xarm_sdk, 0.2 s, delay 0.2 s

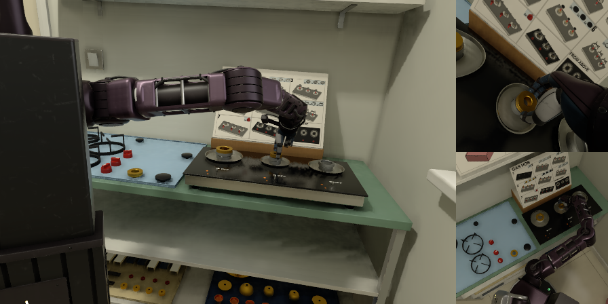R 141 -686 96, 3 6 -100, 86 -51 0, 34, tips 11 15 104, 20 63 105, 5 61 105, -8 36 47, -18 35 43. Base. Camera -664 -162 417, 87 -37 -33, -37 -93 6
arm.set_servo_cartesian([141.0, -685.7, 95.8, -179.9, -4.1, 59.2])
arm.set_gripper_position(361)
arm.move_thumb(11.4, 15.4, 104.2)
arm.move_index(20.0, 63.5, 105.0)
arm.move_middle(5.1, 60.8, 104.8)
arm.move_ring(-8.1, 35.9, 46.9)
arm.move_little(-18.3, 34.8, 42.7)
base.move(0.0, 0.0, 0.0)

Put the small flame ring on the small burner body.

arm.set_servo_cartesian([140.4, -685.2, 91.3, -179.7, -4.1, 59.3])
arm.set_gripper_position(206)
arm.move_thumb(11.9, 22.9, 103.2)
arm.move_index(19.5, 59.0, 104.5)
arm.move_middle(5.0, 58.3, 104.2)
arm.move_ring(-8.2, 36.0, 46.7)
arm.move_little(-17.8, 34.0, 43.4)
